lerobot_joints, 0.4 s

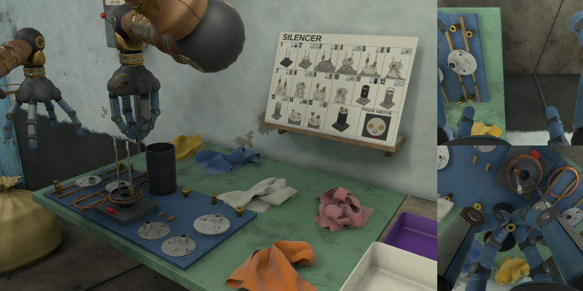R joints 32 53 -94 104 52 -95 -4, 569 -9 234, 1 0 -100, 25 97 0, 10, tips 0 -13 178, 14 0 178, 0 16 178, -15 0 178. L joints -12 2 31 112 -1 -113 -64, 510 379 172, 0 0 -100, -71 71 0, 195, tips 0 110 179, 110 0 179, 0 -110 179, -110 0 179. Torso joints 621. Base. Camera -64 -776 540, 74 58 -33, 61 -79 0
{"right_j1.pos": 31.8, "right_j2.pos": 52.6, "right_j3.pos": -94.2, "right_j4.pos": 104.2, "right_j5.pos": 51.9, "right_j6.pos": -95.2, "right_j7.pos": -3.6, "right_grip.pos": 5, "right_thumb_x.pos": 0.0, "right_thumb_y.pos": -13.4, "right_thumb_z.pos": 178.4, "right_index_x.pos": 14.3, "right_index_y.pos": 0.3, "right_index_z.pos": 178.4, "right_middle_x.pos": -0.3, "right_middle_y.pos": 16.3, "right_middle_z.pos": 178.5, "right_ring_x.pos": -15.4, "right_ring_y.pos": 0.0, "right_ring_z.pos": 178.2, "left_j1.pos": -12.1, "left_j2.pos": 1.6, "left_j3.pos": 30.7, "left_j4.pos": 111.7, "left_j5.pos": -0.6, "left_j6.pos": -112.9, "left_j7.pos": -63.9, "left_grip.pos": 100, "left_thumb_x.pos": 0.0, "left_thumb_y.pos": 109.7, "left_thumb_z.pos": 178.8, "left_index_x.pos": 109.8, "left_index_y.pos": 0.0, "left_index_z.pos": 178.8, "left_middle_x.pos": 0.0, "left_middle_y.pos": -109.8, "left_middle_z.pos": 178.8, "left_ring_x.pos": -109.8, "left_ring_y.pos": 0.0, "left_ring_z.pos": 178.8, "t1.pos": 621.1, "forward.pos": 0.0, "left.pos": 0.0, "turn_left.pos": 0.0}

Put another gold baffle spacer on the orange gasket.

{"right_j1.pos": 28.0, "right_j2.pos": 52.2, "right_j3.pos": -93.8, "right_j4.pos": 109.8, "right_j5.pos": 52.7, "right_j6.pos": -99.4, "right_j7.pos": -0.2, "right_grip.pos": 0, "right_thumb_x.pos": 0.0, "right_thumb_y.pos": -8.2, "right_thumb_z.pos": 175.4, "right_index_x.pos": 5.2, "right_index_y.pos": 0.4, "right_index_z.pos": 173.3, "right_middle_x.pos": -0.3, "right_middle_y.pos": 7.2, "right_middle_z.pos": 173.7, "right_ring_x.pos": -7.3, "right_ring_y.pos": 0.0, "right_ring_z.pos": 173.7, "left_j1.pos": -12.1, "left_j2.pos": 1.6, "left_j3.pos": 30.7, "left_j4.pos": 111.7, "left_j5.pos": -0.7, "left_j6.pos": -112.9, "left_j7.pos": -63.9, "left_grip.pos": 100, "left_thumb_x.pos": 0.0, "left_thumb_y.pos": 109.8, "left_thumb_z.pos": 178.8, "left_index_x.pos": 109.9, "left_index_y.pos": 0.0, "left_index_z.pos": 178.8, "left_middle_x.pos": 0.0, "left_middle_y.pos": -109.8, "left_middle_z.pos": 178.8, "left_ring_x.pos": -109.8, "left_ring_y.pos": 0.0, "left_ring_z.pos": 178.8, "t1.pos": 621.0, "forward.pos": 0.0, "left.pos": 0.0, "turn_left.pos": 0.0}
